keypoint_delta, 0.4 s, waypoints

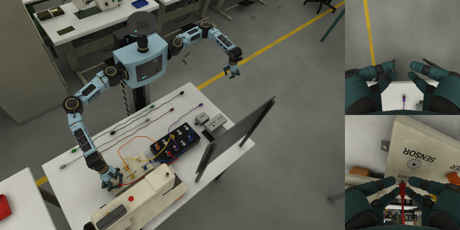R -240 1227 349, 41 87 -28, 54 2 84, 20, tips 19 -19 109, 19 18 108, -19 10 128, -19 -10 128. L 489 1125 1126, 16 98 12, 58 0 -81, 24, tips 19 20 109, 19 -20 109, -19 -20 131, -19 20 131. Base. Camera 1306, 5 83 56, 100 -6 0

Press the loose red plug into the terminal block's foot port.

R499502500497500496502500504t500500500i500500501m500488494r500512494 L500500501502500494497500502t500499500i500500500m500500500r500500500 B500500500
